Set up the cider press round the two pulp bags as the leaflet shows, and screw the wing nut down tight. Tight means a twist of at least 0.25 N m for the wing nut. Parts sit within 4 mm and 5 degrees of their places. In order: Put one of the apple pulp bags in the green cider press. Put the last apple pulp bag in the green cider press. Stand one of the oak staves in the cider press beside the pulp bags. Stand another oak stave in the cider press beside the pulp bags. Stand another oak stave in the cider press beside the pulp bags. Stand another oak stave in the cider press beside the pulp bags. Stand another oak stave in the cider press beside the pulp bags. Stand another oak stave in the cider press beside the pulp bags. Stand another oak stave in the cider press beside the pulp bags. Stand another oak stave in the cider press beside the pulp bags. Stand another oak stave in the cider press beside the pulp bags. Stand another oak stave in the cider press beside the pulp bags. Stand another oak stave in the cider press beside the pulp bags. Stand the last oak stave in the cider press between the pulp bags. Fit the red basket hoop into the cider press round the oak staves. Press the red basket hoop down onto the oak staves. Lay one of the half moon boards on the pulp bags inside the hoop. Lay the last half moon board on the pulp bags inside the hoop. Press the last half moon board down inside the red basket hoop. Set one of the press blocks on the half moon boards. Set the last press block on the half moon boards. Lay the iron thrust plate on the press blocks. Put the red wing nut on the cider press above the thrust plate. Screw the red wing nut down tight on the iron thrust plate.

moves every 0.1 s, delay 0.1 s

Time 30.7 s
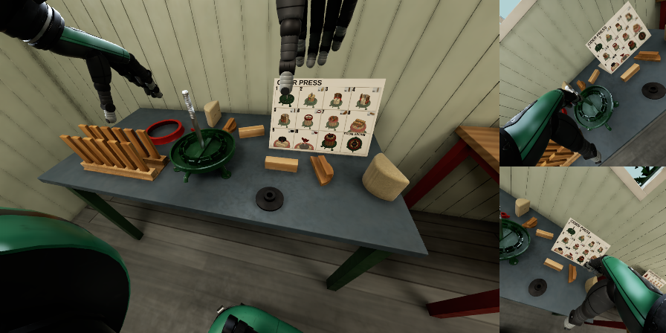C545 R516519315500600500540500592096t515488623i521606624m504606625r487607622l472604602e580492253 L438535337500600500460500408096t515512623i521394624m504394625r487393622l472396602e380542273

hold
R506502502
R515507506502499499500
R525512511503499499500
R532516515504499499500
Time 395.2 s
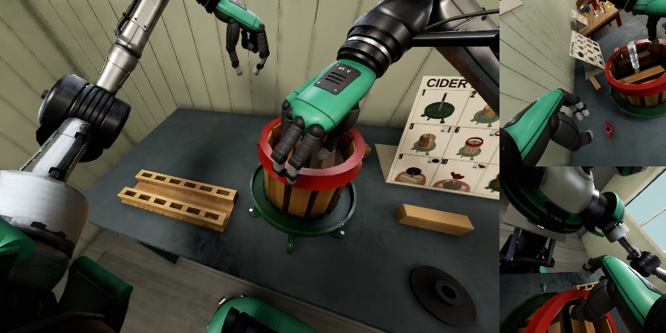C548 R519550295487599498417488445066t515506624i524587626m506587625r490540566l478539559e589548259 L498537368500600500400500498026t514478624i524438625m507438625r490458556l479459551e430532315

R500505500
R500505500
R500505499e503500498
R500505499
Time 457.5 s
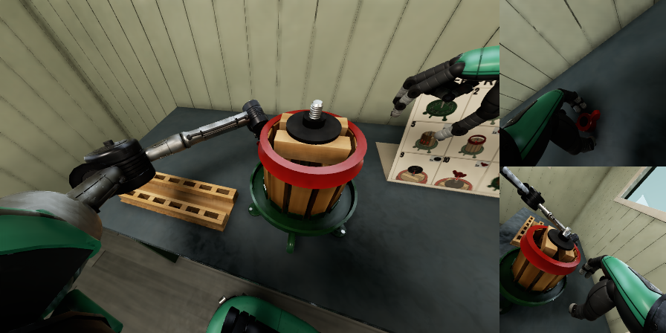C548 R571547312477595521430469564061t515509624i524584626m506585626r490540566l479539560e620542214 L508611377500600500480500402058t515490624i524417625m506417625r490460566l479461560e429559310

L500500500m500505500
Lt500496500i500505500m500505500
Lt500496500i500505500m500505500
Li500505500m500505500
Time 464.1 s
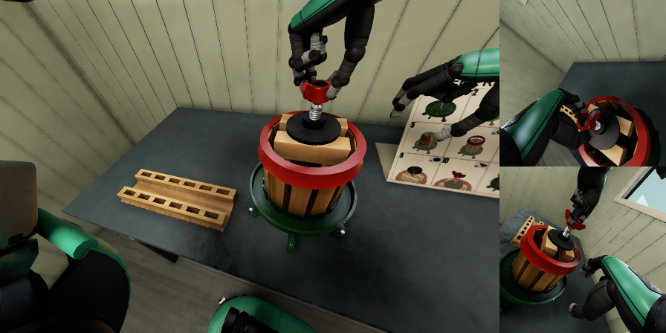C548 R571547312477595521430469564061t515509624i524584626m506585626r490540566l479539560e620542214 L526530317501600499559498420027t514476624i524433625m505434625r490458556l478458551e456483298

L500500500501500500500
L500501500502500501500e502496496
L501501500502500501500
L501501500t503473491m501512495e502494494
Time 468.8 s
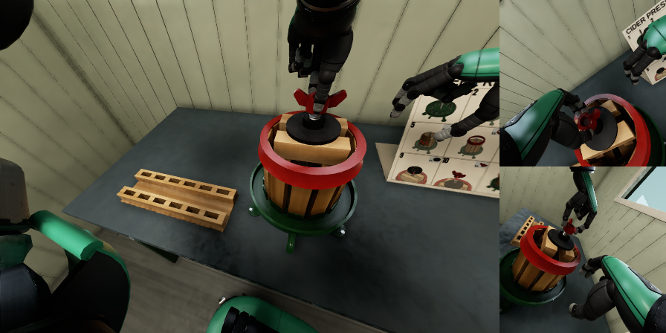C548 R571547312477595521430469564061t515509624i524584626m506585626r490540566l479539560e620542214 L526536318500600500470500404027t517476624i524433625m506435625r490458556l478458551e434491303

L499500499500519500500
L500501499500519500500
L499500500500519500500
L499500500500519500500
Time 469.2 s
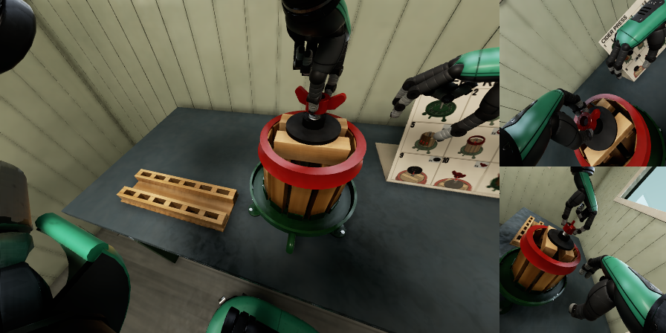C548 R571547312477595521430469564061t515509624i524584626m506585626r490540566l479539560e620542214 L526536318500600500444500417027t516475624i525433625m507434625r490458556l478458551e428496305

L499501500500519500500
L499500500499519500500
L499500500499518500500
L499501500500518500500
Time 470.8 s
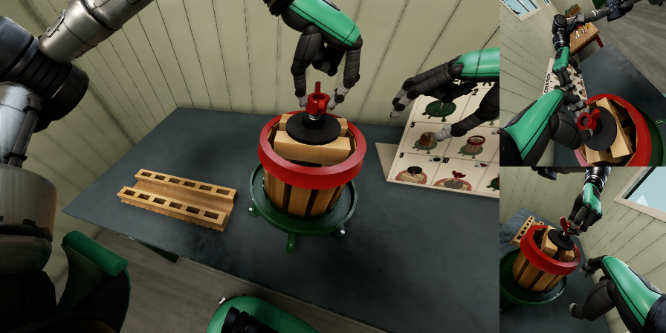C548 R571547312477595521430469564061t515509624i524584626m506585626r490540566l479539560e620542214 L527536318500600500402500517027t515475624i526433625m507434625r490458556l478458551e424514311

L498501499500519500500
L498501499500519500500
L499501499500519501500
L499500499500519501500
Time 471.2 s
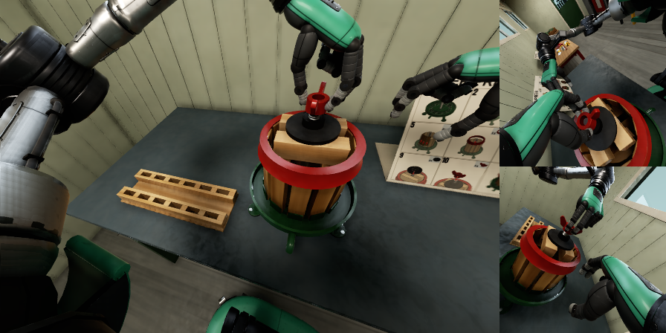C548 R571547312477595521430469564061t515509624i524584626m506585626r490540566l479539560e620542214 L526536318501600500410501545027t516474624i526433625m506433625r490458556l478458551e429517314

L498500499500519501500
L498501499500519501500i496515495m499513495
L498501499500519501500
L498500500500519501500
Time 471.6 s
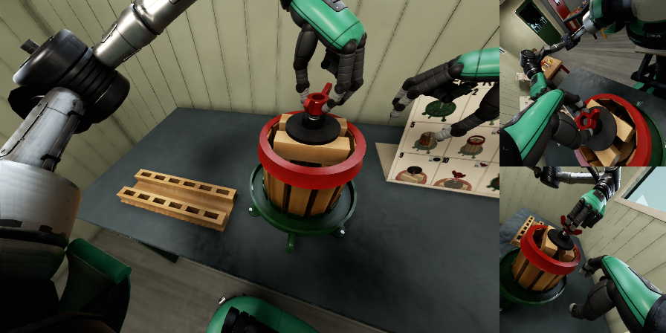C548 R571547312477595521430469564061t515509624i524584626m506585626r490540566l479539560e619542214 L526536318501600500427500568027t515474624i525433625m506433625r490458556l478458551e436519315

L499500500500519501500
L499500500500519501500
L498500500500519501500
L498501499500519501500
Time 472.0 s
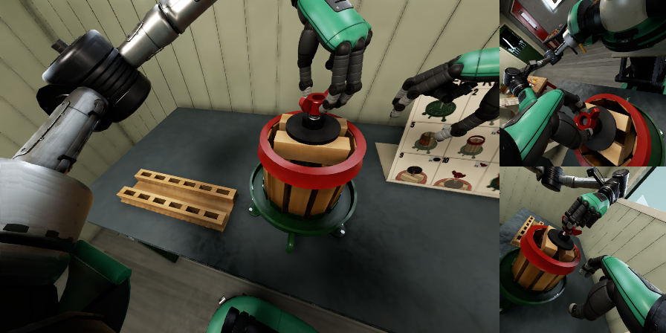C548 R571547312477595521430469564061t515509624i524584626m506585626r490540566l479539560e619542214 L527536318500600500449500586027t516474624i524432625m505433625r490458556l478458551e444520316

L498501499500518500500
L498500500500511500500
L498500500500504501500
hold
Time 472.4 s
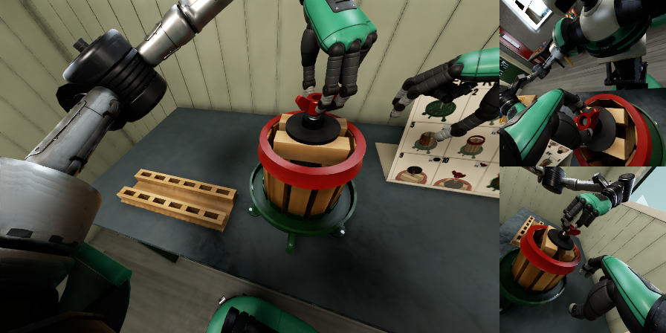C548 R571547312477595521430469564061t515509624i524584626m506585626r490540566l479539560e619542214 L526536318501600500468501595027t515474624i524433625m505434625r490458556l478458551e451520316

hold
L499499500t501485496i499509498m500507498
Lt500499500i500501500m500501500
L499498499t500501500i500499500m500499500
L499497499t500501500i500499500m500499500
L500497496t500501500i500498500m500498500
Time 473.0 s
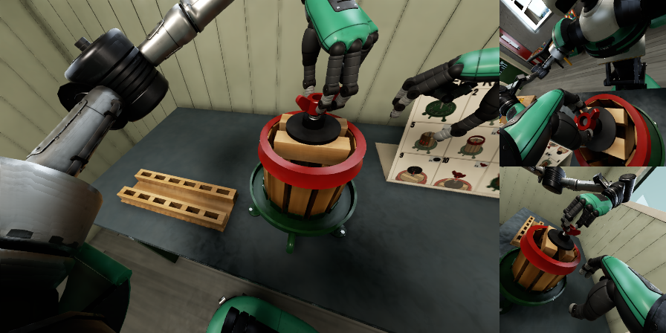C548 R571547312477595521430469564061t515509624i524584626m506585626r490540566l479539560e620542214 L527536318500600500469500595030t515477624i524431626m505432626r490458556l478458551e452520316

L502496493t500502500i500497500m500498500
L504497492t500506500i500492500m500492500r500502502l500501501
L507497492t501510499i499488500m501487500r500502506l500502505
L510498495t500515499i499484500m501484500l500501504
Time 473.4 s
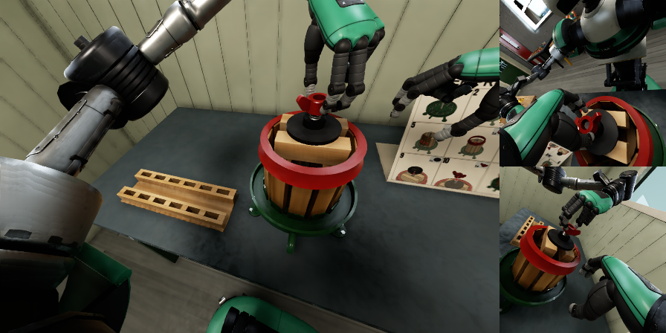C548 R571547312477595521430469564061t515509624i524584626m506585626r490540566l479539560e620542214 L527535316500600500468500595041t515484625i524427626m505429626r490458557l478459551e452520316

L511499498t500518499i500483500m501483500l501502504
L512500498i500489500r500500502l501501504
L512500496t500503500r500500502l501501504
L512500492t500497501r500500502
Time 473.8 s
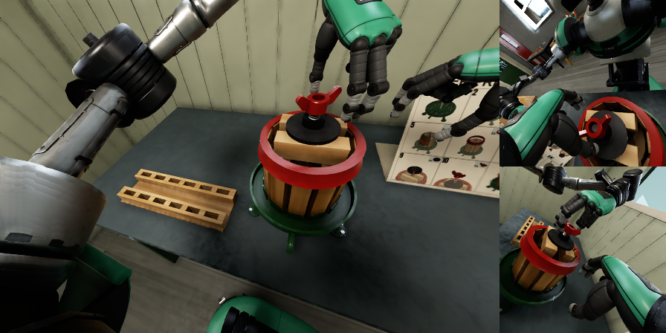C548 R571547312477595521430469564061t515509624i524584626m506585626r490540566l479539560e620542214 L532534314500600500468500595081t515503624i524407626m506409626r490460562l479461557e456519316

L512499489t500496501r500500502
L509500487r500500502
L506500485t500499500
L502500483t499497500e497498500
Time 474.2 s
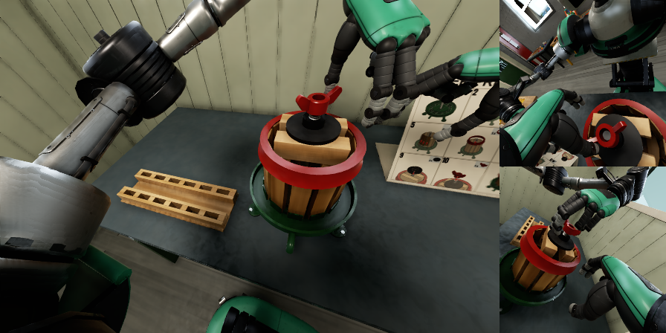C548 R571547312477595521430469564061t515509624i524584626m506585626r490540566l479539560e620542214 L537534310500600500468500595081t515502624i524407626m506407626r490460565l479461559e460519315

L499500483
L495500484t500495500
L491500486500500500500
L488499489
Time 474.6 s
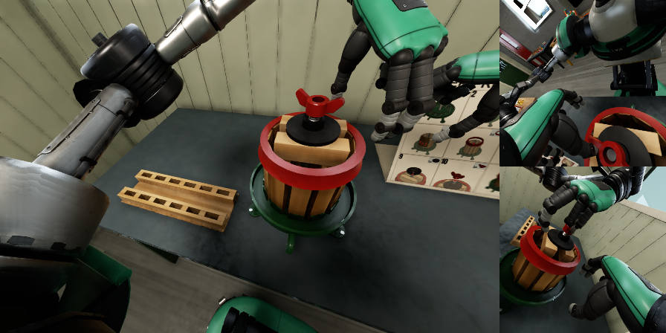C548 R571548312477595521430469564061t515509624i524584626m506585626r490540566l479539560e620542214 L537535303500600500468500595080t513502624i524407626m506407626r490460566l479461559e458520315

L485499491t502497501
L483499494
L483500498t503498501
L483500502t504499500e484500501
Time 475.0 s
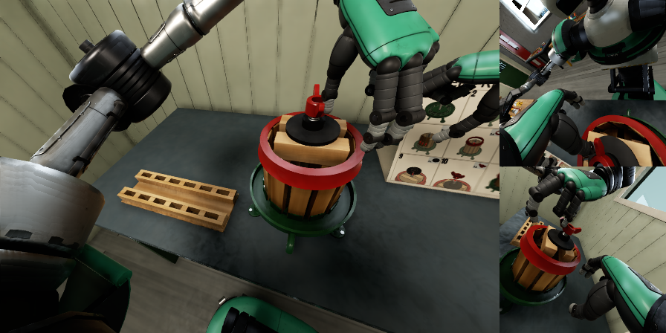C548 R571547312477595521430469564061t515509624i524584626m506585626r490540566l479539560e620542214 L531535300500600500469500595076t513498625i524407626m506407626r490460566l479461559e452521316

L484500506t504501500
L486500510
L489499512t503503500
L493500514t502504500
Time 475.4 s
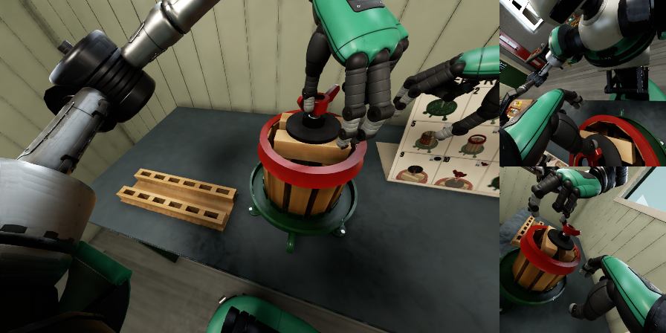C548 R571546312477595521430469564061t515509624i524584626m506585626r490540566l479539560e620541214 L524534302500600500469500595074t516496625i524407626m506407626r490460566l479461559e445521316

L497500516t501504499
L501501517t500504499
L504501517t499504499
L508501515
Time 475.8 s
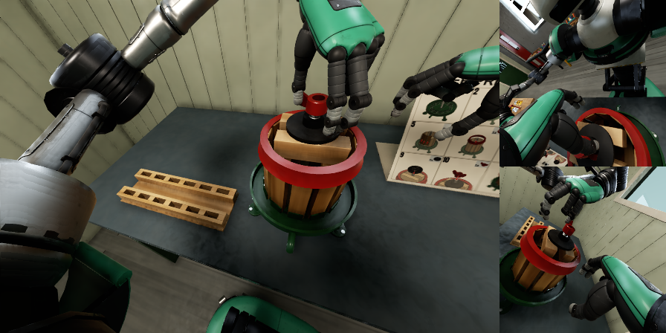C548 R571546312477595521430469564061t515509624i524584626m506585626r490540566l479539560e620542214 L522534308500600500468500595076t518498624i524407626m506407626r490460566l479461559e446521316

L511500512t498504500
L514500509t497503500e514494498
L516500505
L516499501
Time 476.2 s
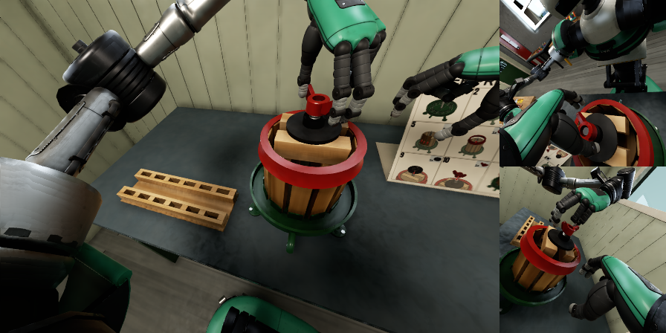C548 R571547312477595521430469564061t515509624i524584626m506585626r490540566l479539560e620542214 L527535314499600500468500595080t517502624i524407626m506407626r490460566l479461559e451521316

L516501498t497500500
L516500494t496499500
L514500491t496498500
L508500493t497497500
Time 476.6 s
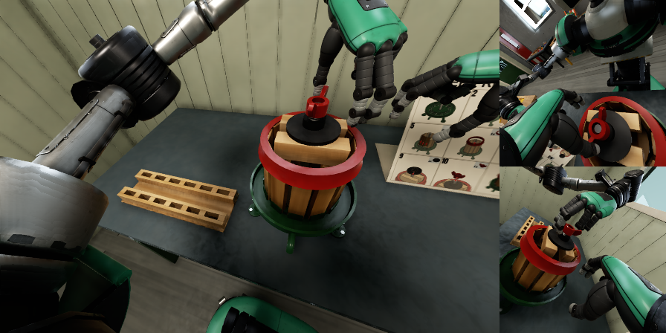C548 R571547312477595521430469564061t515509624i524584626m506585626r490540566l479539560e620542214 L534536313499600500468500595082t516503624i524407626m506407626r490460566l479461559e458520315

Lt497496500
Lt498496500
L500499500
Lt499497500
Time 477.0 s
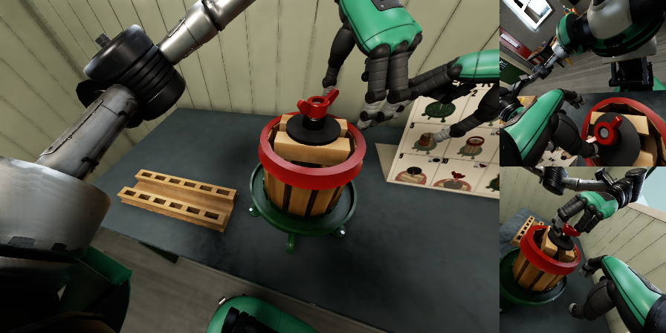C548 R571547312477595521430469564061t515509624i524584626m506585626r490540566l479539560e620542214 L536536312500600500468500595080t514501624i524407626m506407626r490460566l479461559e459520315

L501499499t500497500
L503499495
L504500491
L504500484t500497500
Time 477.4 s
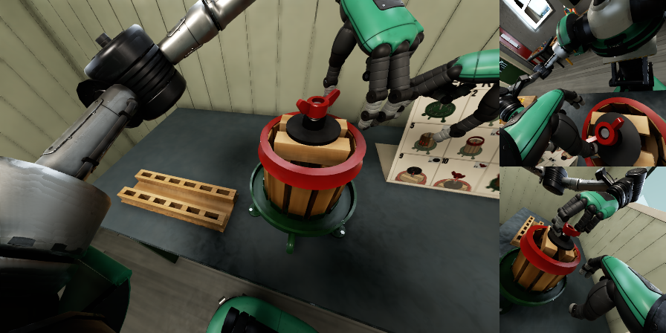C548 R571547312477595521430469564061t515509624i524584626m506585626r490540566l479539560e620542214 L537536311500600500468500595079t514500624i524407626m506407626r490460566l479461559e460520315

L502500479t501497500
L497500479e492499501
L492500483
L488500487t502497501
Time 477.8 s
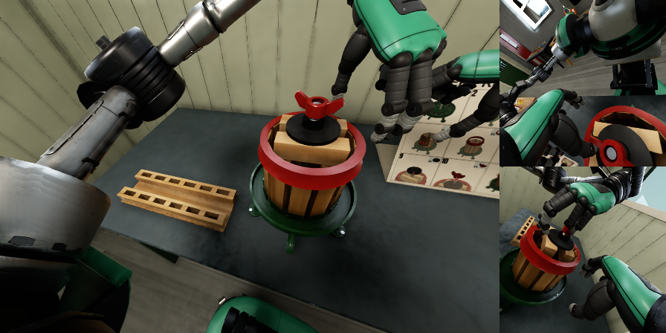C548 R571547312477595521430469564061t515509624i524584626m506585626r490540566l479539560e620542214 L537536304500600500469499595078t514500624i524407626m506407626r490460566l479461559e458520315

L486500490
L485499494t503498501
L483499498t503500501
L482500501
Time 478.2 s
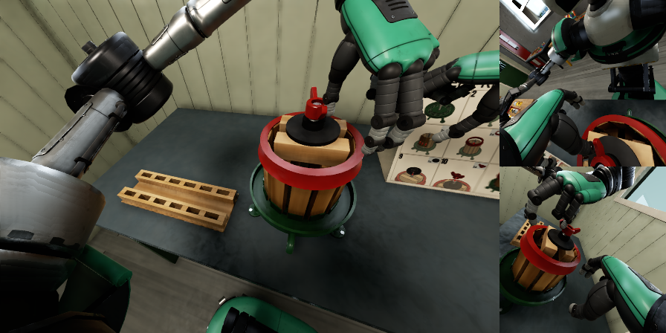C548 R571548312477595521430469564061t515509624i524584626m506585626r490540566l479539560e620542214 L531536300500600500469500595076t513497624i524407626m506407626r490460566l479461559e452521316

L483500505
L485500509t503502500
L488501512e490499500
L492501515t503504499
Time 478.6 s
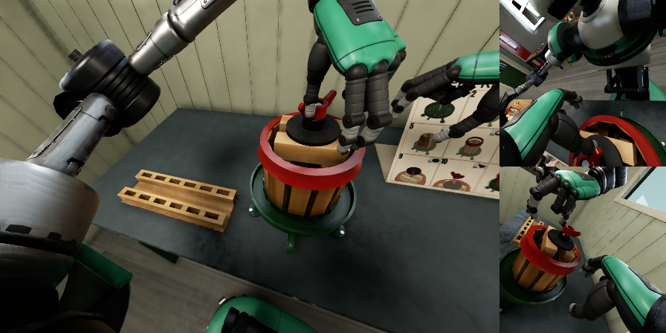C548 R571547312477595521430469564061t515509624i524584626m506585626r490540566l479539560e620542214 L524536302500600500469500595075t515497625i524407626m506407626r490460566l479461559e445523317

L496500517t502504499
L500500517t501504499
L503500516t500504499
L507500514t499504499
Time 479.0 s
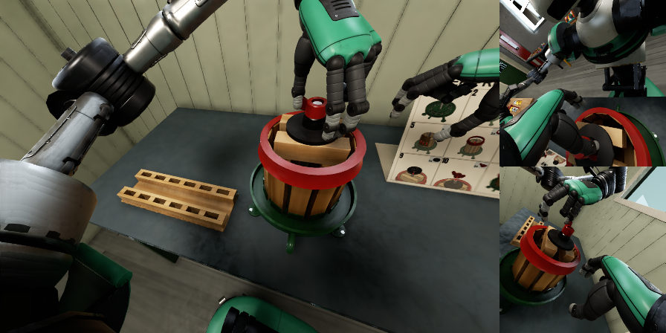C548 R571547312477595521430469564061t515509624i524584626m506585626r490540566l479539560e620542214 L523536308500600500468500595077t518498625i524407626m506407626r490460566l479461559e445522317

L511500512t498503500
L514500509t497503500
L516500506
L516500502t496501500
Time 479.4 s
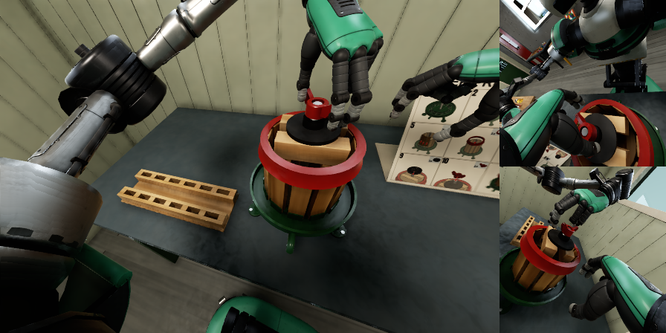C548 R571547312477595521430469564061t515509624i524584626m506585626r490540566l479539560e620542214 L527536314500600500468500595080t518501624i524407626m506407626r490460566l479461559e451522316

L516500498
L516499494t496499500e512495498
L515499490t496498500
L511500487t496497500
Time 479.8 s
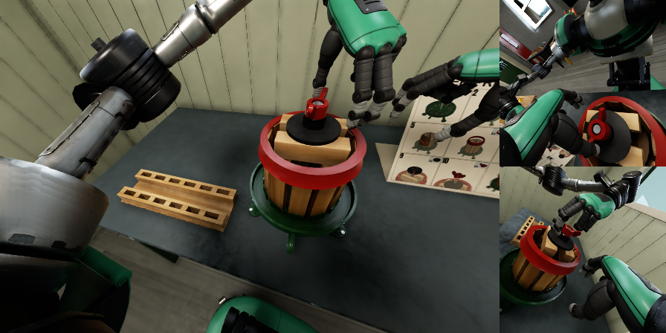C548 R571547312477595521430469564061t515509624i524584626m506585626r490540566l479539560e620542214 L534536313500600500468500595082t516503624i524407626m506407626r490460566l479461559e457520315

L508500485t497496500
L504500484t498495500
L500500483
L496500484t501495500
